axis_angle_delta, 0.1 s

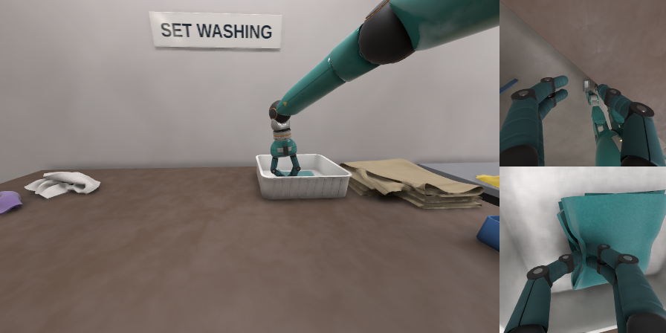R 504 -536 32, -10 -11 -99, -65 -74 15, 2, tips 0 -9 143, 12 10 145, -12 10 145. L 535 327 237, 0 -14 -99, 1 -99 14, 44, tips 0 31 146, 12 -30 147, -12 -31 147. Base. Head -42 20. Camera 177 -62 282, 70 -63 -34, -67 -74 0

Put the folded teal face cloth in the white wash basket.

right position: -0.2 -0.4 0.6; rotation: 0.74 -0.67 0.00 1.0; gripper: 0.0; thumb: 0.0 0.6 -0.2; index: 0.0 -0.5 -0.2; middle: 0.0 -0.5 -0.1
left position: 0.0 0.0 0.0; gripper: 4.4; thumb: 0.0 -0.1 0.0; index: 0.0 0.1 0.0; middle: 0.0 0.0 0.0
base: 0.0 0.0 0.0
head: 0.1 0.1
